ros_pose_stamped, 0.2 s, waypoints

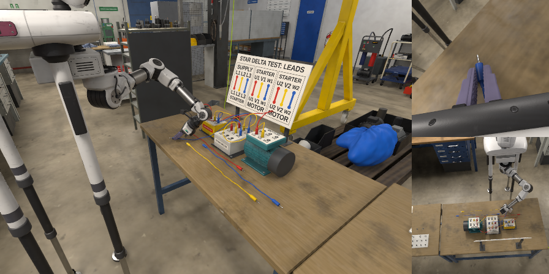R 568 59 17, -55 51 -67, 68 73 0, 11. Base. Camera 96 -963 610, 49 74 -47, 83 -55 -1
pose: {position: {x: 0.5676, y: 0.0586, z: 0.0172}, orientation: {x: -0.336, y: -0.849, z: -0.149, w: 0.380}}
gripper: {position: 0.0113}
base: {forward: 0.0000, left: 0.0000, turn_left: 0.000}

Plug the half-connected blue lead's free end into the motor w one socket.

pose: {position: {x: 0.5684, y: 0.0580, z: 0.0304}, orientation: {x: -0.336, y: -0.849, z: -0.149, w: 0.380}}
gripper: {position: 0.0004}
base: {forward: 0.0001, left: 0.0000, turn_left: 0.000}
